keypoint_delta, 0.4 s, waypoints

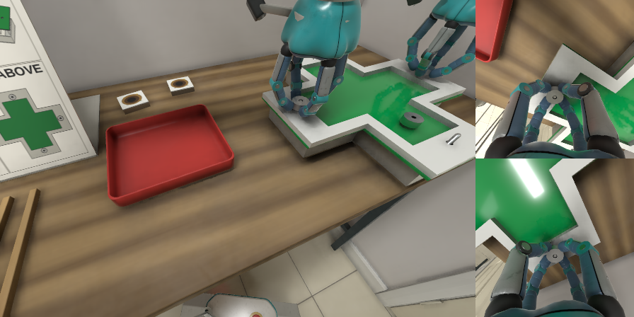R 351 171 368, -1 100 0, 81 0 59, 19, tips 0 -16 122, 16 0 122, 0 17 122, -16 0 122. L 94 171 258, 0 100 0, -17 0 99, 19, tips 0 17 123, 17 0 122, 0 -16 123, -16 0 122. Base. Head 5 49. Camera 239, 0 76 65, 100 0 0

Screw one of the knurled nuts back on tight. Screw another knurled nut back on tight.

R500500500508499529492499471t500511494i483500491m500482491r516500490 L500500500523500479478500520t500487493i484500491m500519489r515500492 B500500500
